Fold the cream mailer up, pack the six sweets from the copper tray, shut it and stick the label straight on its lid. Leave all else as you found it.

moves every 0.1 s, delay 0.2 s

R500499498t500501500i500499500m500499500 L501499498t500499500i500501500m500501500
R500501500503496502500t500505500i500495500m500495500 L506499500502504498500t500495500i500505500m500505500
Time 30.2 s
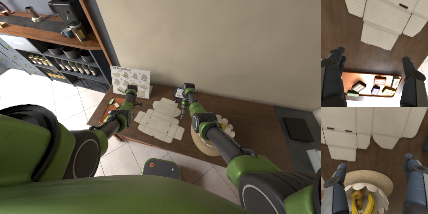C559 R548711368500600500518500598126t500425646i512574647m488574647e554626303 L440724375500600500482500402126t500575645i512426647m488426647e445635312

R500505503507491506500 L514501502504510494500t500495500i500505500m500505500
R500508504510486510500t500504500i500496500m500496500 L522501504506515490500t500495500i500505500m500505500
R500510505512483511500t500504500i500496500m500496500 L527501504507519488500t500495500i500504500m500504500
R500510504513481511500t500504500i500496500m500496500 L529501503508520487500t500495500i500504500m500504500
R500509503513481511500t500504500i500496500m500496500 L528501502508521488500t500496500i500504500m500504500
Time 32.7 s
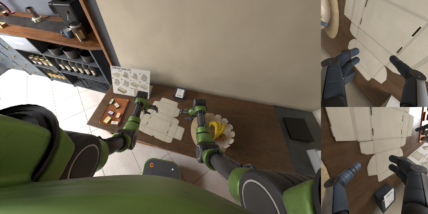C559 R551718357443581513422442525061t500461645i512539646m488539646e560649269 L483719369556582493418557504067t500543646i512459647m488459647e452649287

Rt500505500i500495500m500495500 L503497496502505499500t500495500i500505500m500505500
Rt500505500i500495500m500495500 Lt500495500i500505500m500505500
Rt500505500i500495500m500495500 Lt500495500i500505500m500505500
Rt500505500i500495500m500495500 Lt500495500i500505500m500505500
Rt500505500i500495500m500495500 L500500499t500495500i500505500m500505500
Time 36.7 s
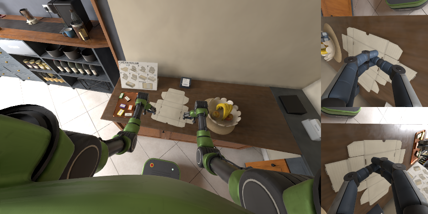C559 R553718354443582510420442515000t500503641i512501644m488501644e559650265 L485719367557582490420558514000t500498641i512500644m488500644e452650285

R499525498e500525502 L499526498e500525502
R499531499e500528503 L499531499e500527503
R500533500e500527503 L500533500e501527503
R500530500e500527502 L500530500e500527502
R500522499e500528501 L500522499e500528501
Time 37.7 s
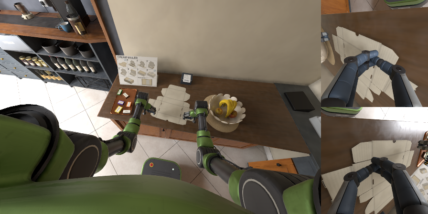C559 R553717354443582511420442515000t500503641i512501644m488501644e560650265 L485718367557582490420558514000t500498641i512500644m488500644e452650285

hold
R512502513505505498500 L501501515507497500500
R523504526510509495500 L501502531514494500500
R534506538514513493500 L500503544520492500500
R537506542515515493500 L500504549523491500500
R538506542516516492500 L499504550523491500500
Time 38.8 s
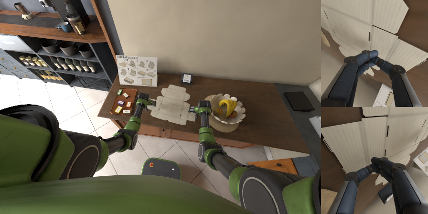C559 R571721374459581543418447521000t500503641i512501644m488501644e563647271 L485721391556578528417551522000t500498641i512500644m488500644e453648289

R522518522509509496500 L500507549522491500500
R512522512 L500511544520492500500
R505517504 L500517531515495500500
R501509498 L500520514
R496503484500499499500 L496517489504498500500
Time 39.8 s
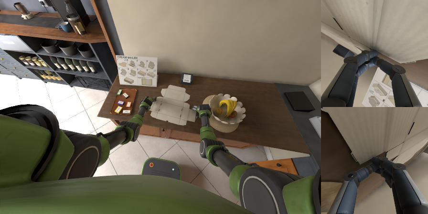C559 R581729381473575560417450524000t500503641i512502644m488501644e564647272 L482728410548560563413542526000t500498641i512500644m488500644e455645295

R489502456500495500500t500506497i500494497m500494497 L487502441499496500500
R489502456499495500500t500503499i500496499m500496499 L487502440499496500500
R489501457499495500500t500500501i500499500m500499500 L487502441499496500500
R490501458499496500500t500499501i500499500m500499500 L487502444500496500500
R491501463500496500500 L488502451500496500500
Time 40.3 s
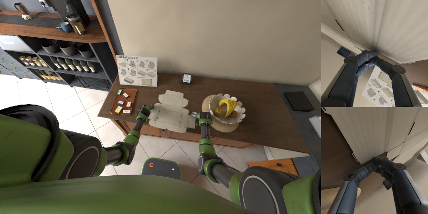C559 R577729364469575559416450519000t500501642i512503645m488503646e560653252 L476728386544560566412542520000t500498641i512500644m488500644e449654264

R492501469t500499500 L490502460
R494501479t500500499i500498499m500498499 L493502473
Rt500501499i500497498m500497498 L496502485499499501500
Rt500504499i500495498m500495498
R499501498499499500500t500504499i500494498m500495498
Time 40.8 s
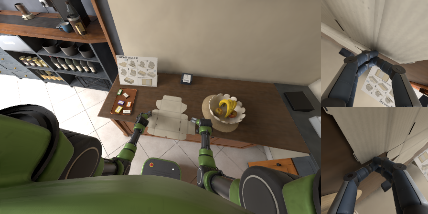C559 R575729353467575558415450516000t500500643i512504646m488504646e558655243 L473728371542560568411542517000t500498641i512500644m488500644e446655252

Rt500505498m500494498
Rt500503498i500495498m500495498 L499502497500500500500
Rt500502499m500496498
Rt500503499m500495498
Rt500505497i500493497m500494497
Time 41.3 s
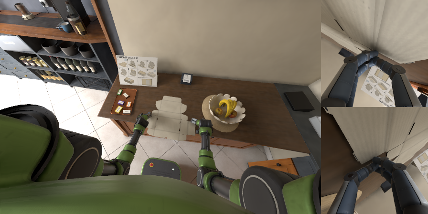C559 R574729352466575557415450515000t500501643i512504646m488503646e557655242 L472728369541560568411542516000t500498641i512500644m488500644e446655251

Rt500505497
hold
Rt500507496i500491496m500492496
R499501498500500500500t500508496m500491496
Rt500509495i500490495m500491495
Rm500491495
Rt500513493i500487494m500488494
Rt500509496i500491496m500492496
Rt500505498i500494498m500495498
Rt500501500i500497499m500498499
Rt500499500i500498499m500499499
Ri500498499
R499501498m500498499
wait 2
R492487490498501502500t500498501i500499500m500499500 L505495499497505502500
R483474481497503505500t500490503i500506501m500506501 L510489500494511505500
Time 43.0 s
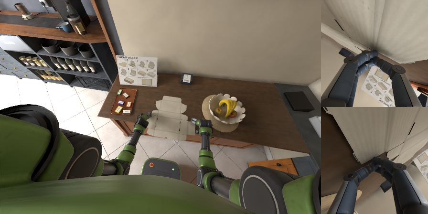C559 R574729352466575557415450515000t500501642i512504645m488504646e557655242 L472728369541560569411542516000t500498641i512500644m488500644e446655250

R469473470495505508500t500477503i500518501m500518501 L516488501491516507500
R458481461494507511500t500472503i500519501m500518501 L519490503490519508500
R450492455493508513500t500479501i500519500m500519500 L520495503489521508500
R447497452492508514500i500511500 L521497504489521508500
R447498452492509515500t500496500m500507500 L521498504489521508500
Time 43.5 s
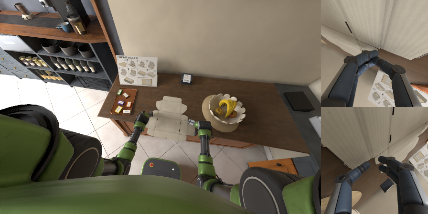C559 R563722340463575555422443525029t500475646i512522647m488521647e555655230 L478725370547571553412537530000t500498641i512500644m488500644e447655255

R448497451492509515500 L522499505489521508500
R448497450492509515500 L522499506489521509500
R448497450492509514500 L522500506489521509500
R448498452493510514500 L521500505489521509500
R450500457494512513500 L521499505489521508500
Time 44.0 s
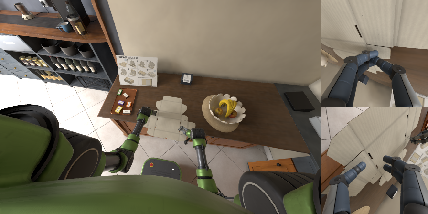C559 R542721321456573552438433541039t500471646i512528646m488528647e556652214 L487726371550583527419533549000t500498641i512500644m488500644e450654267

R458505466498516511500 L521499505489521508500
R466509476501520509500 L522499505489521508500
R474512484503523507500 L522499505490521508500
R479514489505524505500 L522499505490521508500
R482514492505524504500 L522499505490521509500
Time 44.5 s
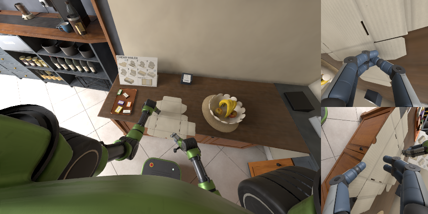C559 R525723309459568561459427555039t500471646i512528646m488528647e566649205 L495726373544590500432533566000t500498641i512500644m488500644e456651282

R483514493506524504500 L522498505489521509500
R484514494506524503500 L523498505489521509500
R485513497506524503500 L523499504489521508500
R486512505506523503500 L522502504490520508500
R489510514505520503500 L520506502491518507500
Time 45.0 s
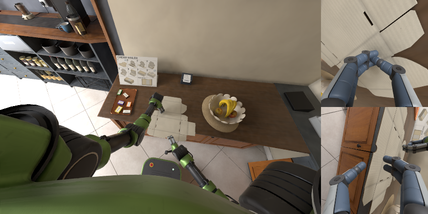C559 R519728307480561576482421559039t500471646i512528646m488528647e575649210 L504726374529592475449537578000t500498641i512500644m488500644e465643298

R495506525503514502500 L513511501494512505500
R501502532 L507514500
R504500527 L502512499
R503499515500501500500 L500506499500501500500
hold
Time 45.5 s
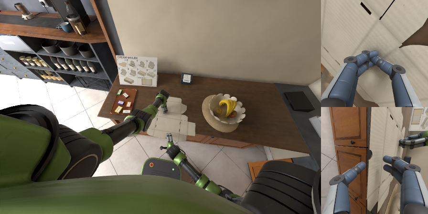C559 R517731314493558581495418557039t500471646i512528646m488528647e572652217 L509729375518591463460541582000t500498641i512500644m488500644e473633310

Lm500518490
hold
Li500518490
hold
hold
R500500501
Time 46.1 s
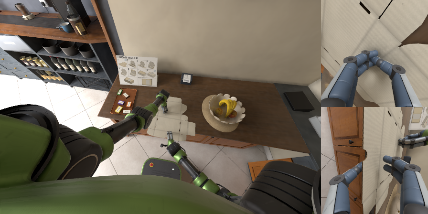C559 R518731318493558582495418557039t500471646i512528646m488528647e569652219 L509730376518591463461541582000t500497641i512500644m488500644e474631313

hold
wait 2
R500479502
R501458504500501501500
R502441508
R503435513
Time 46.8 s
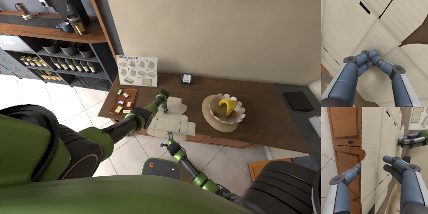C559 R518728318493558581495418557039t500471646i512528646m488528647e569652219 L509730376518591463461541582000t500497641i512500644m488500644e474631313

R503436521
R504437528
R505441536t500502499
R507445542
R508451548501500499500t500503499
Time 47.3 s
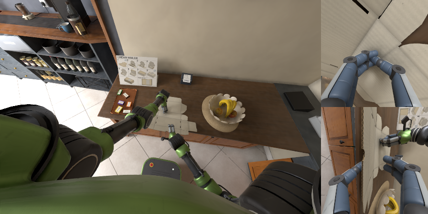C559 R519703325493558581496418558042t500469646i512528646m488528647e569652217 L509729376517591463461541582000t500497641i512499643m488500644e474630314

R509456553t500504499
R510463558
R512470561t500504499
R513478564
R512484562t500504500
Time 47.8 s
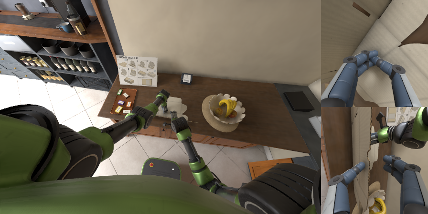C559 R523684348493557582495418557040t500470645i512528646m488528647e557655234 L509729376517591463461541582000t500497641i512499643m488500644e474630314

R508490546
R504495522
R499501488 Lt500480486
R494506460t500501500
R491513443
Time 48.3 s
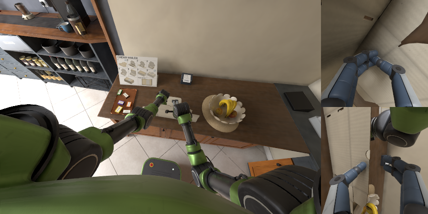C559 R526680363493557582495418557038t500473645i512528646m488528647e553654247 L510730376518591463461541582000t500497641i512499644m488499644e474631313

R489519438t500499500
R488527439t500498500
R488533442
R489540446t500498500
R491545450 L499504496500498500500
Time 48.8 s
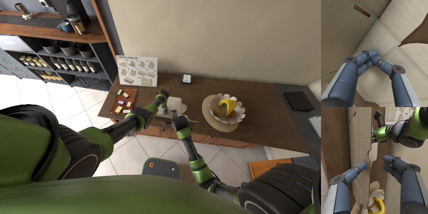C559 R522688340494557582495418557039t500472645i512528646m488528647e560654227 L509730376518591463461541582000t500497641i512499644m488500644e474631313

R492551456 L499496494500494500500
R493556462 L498486491499488499500
R494560469 L497482488499482498500
R495562474 L497481487499477497500
R497565482 L497486485498475497500
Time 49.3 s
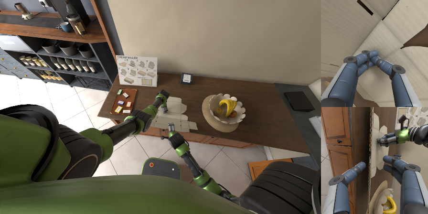C559 R518708322494557582495418557040t500471645i512528646m488528647e569652215 L509727373522591465453541578000t500497641i512500644m488500644e471636306

R499563490 L497490486498475498500
R500546496 L498492486498475498500
R500526499 L499493487498475498500
L499493486498475498500
L499493486498475498500
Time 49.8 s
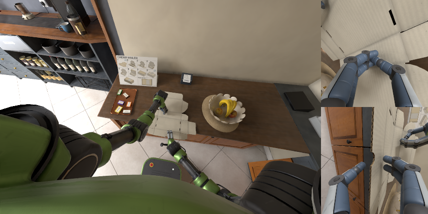C559 R518729318494557582495418557040t500471645i512528646m488528647e570652218 L509723369534590472433544559000t500497641i512500644m488500644e467642299

L499493486498475497500
L499493486498475497500
L499493486498475497500
L499494486498477498500
L500500483498483498500
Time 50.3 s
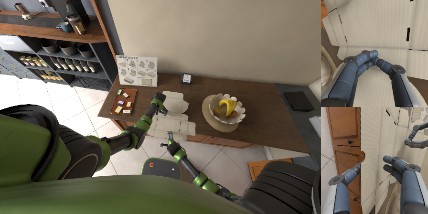C559 R518730318493557582495418557040t500471645i512528646m488528647e569652219 L509720364546587485417548529000t500497641i512500644m488500644e463647289

L502507481499491499500
L503515480
L504519481
L504521486
L505522490
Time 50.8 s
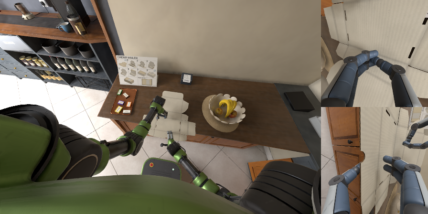C559 R518730318493557582495418557040t500471645i512528646m488528647e569652219 L510722358549587491415550516000t500497641i512500644m488500644e461650284

L504522495
L503521498
L502514499
hold
L500509499t500481487i500516491m500516491
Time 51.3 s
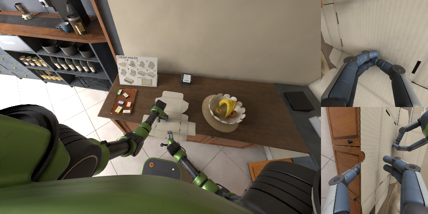C559 R518730318493557582495418557040t500471645i512528646m488528647e569652219 L511730355549587491415550516000t500497641i512500643m488500643e461650283

Lt500484491i500513494m500513494
Lt500488493i500510495m500510495
Lt500491496i500507497m500507497
Lt500495498i500505499m500505499
L501508499t500498500i500502500m500502500
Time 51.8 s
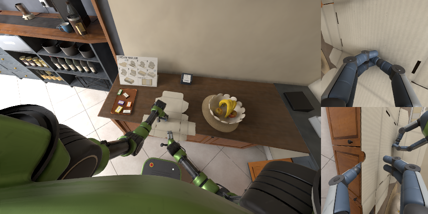C559 R518731319493557582495418557040t500471645i512528646m488528647e569652220 L511730356550586491415550516000t500497641i512499643m488499644e462649285

R501500501 Lt500501501i500500501m500500501
hold
hold
R501500501
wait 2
R502490497
R502480495
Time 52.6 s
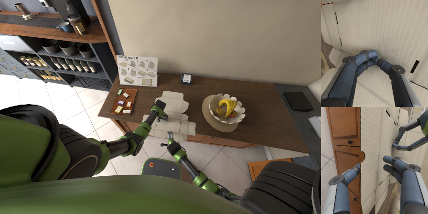C559 R519730319493557582495418557040t500471645i512528646m488528647e569652220 L511730356549586491415550516000t500499642i512497644m488498644e462650284

R502470496
R502467501
R502466508t500502500
R503468514t500504499
R504473519t500507499
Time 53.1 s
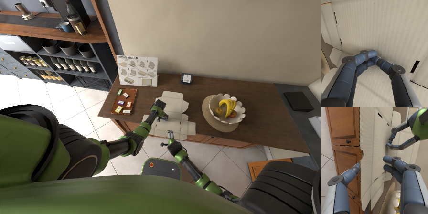C559 R519721319493557582495418557045t500466646i512528646m488528647e571651216 L511729356550586491415550516000t500498642i512497643m488497645e462649285

R505479523t500509499 Lt500501501
R505485527500500500500t500511498 Li500503502m500503499
R504490529t500512498 Lt500499500i500503501
R504492530t500513498 Lt500499499i500504501m500504498
R505493529t500513498 Lt500498499m500505498
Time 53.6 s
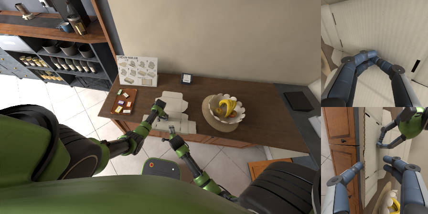C559 R521713325493558581495418558046t500465646i512528646m488528647e568652217 L511729357550586491415550516000t500498642i512497643m488497646e462649285

R505495530t500513498 Lt500500501i500502501m500503499
R506498529t500511498 Lt500501501i500501501m500502500
R505504528 Lm500502500
R504508525t500504499
R503514517500500500500t500497501
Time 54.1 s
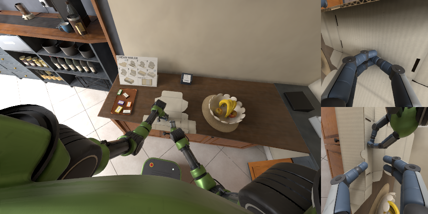C559 R523711337493557582495418557030t500480643i512528646m488528647e562654224 L512730357550586492415550516000t500498643i512497645m488496645e462649285

R502516511t500494502
R501518506t500491503
R501519502t500488503
R500516499t500484503
Rt500483503
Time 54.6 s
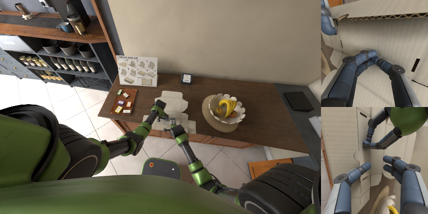C559 R523716343493557582495418557028t500483643i512528646m488528647e559654229 L512730357550586492415550516000t500498642i512497645m488496645e462649284

Rt500480504
Rt500477504
Rt500475504
Rt500473504
Rt500472503
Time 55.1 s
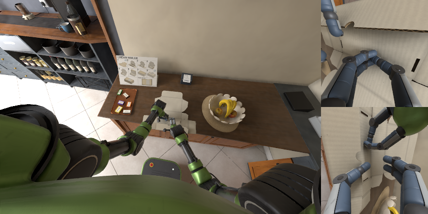C559 R523716343493557582495418556029t500482643i512528646m488528647e559655229 L512730357550586492415550516000t500498642i512497645m488496645e462649285

Rt500470503
R501510495t500469502
Rt500468502
Rt500467502
Rt500467502
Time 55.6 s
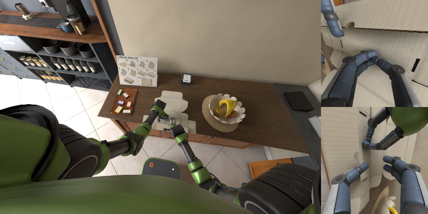C559 R523715344493556582495417556033t500477644i512528646m488528647e559655230 L512730357550586492415550516000t500498642i512497645m488496645e462649285

Rt500466501
Rt500465501
Rt500465501
Rt500464500
Rt500464500
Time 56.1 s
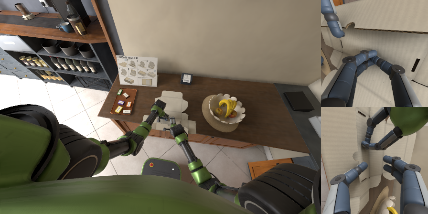C559 R523715344493556582495417556036t500475645i512528646m488528647e559655230 L512730357550586492415550516000t500498642i512497645m488496645e462649285

hold
hold
Rt500464500
hold
hold
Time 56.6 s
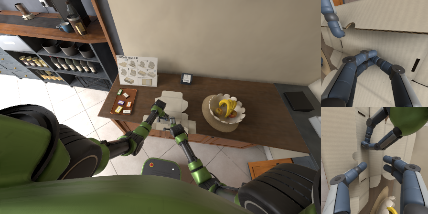C559 R523715344493556583495417556037t500474645i512528646m488528647e559655230 L512730357550586492415551516000t500498642i512497645m488496645e462649285

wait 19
R501503489
R501491484498499500500
R502479473497496500500
R506474464497492500500t500471499
R512480455496486499500t500475499
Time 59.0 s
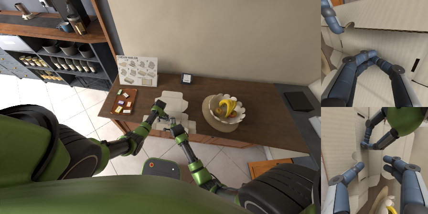C559 R523712343492556582495417556045t500466646i512528646m488528647e559654229 L512730356550586492415551516000t500498642i512497645m488496646e462649284

R518490453496480498500t500480499
R521498454496476498500t500487499
R520499458497475498500t500498499
R519500462497475498500t500507500
R518501466497475498500t500513500
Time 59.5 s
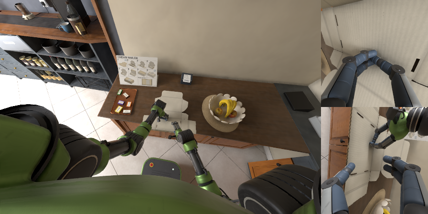C559 R528705325472561575479420557065t500446646i512528646m488528647e563651211 L511730357550586492415550516000t500498642i512497645m488496645e461649284

R518504473497474498500t500520500
R518506479496474497500t500518499
R518508484497474497500t500512499
R517509487497475496500t500506499
R517511488497475496500
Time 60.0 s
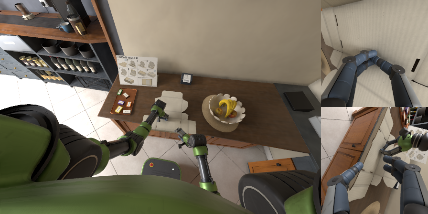C559 R535706314451565558458424549042t500468646i512528646m488528647e557649205 L512730357550586492415550516000t500498642i512497645m488496645e462649285

R517512489497475496500
R518513491497474496500
R518515493497474497500
R518523497498474497500
R517528500498476498500
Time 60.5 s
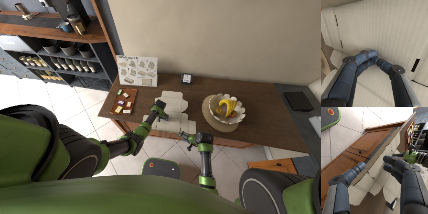C559 R542711309437569535439428533040t500471645i512528646m488528647e552651211 L512730357550586492415550516000t500498642i512497645m488496645e462649284

R513523502499483499500
R507514501
hold
R500501500500499499500
hold
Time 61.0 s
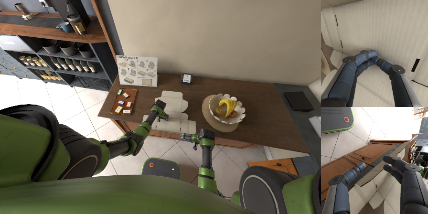C559 R546719309432570520433429520040t500471645i512528646m488528647e551653219 L512730356550586492415550516000t500498642i512497645m488496645e461649284

R500500500
hold
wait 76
R495498500501508501500
R491496500502516502500
R487495500503522503500
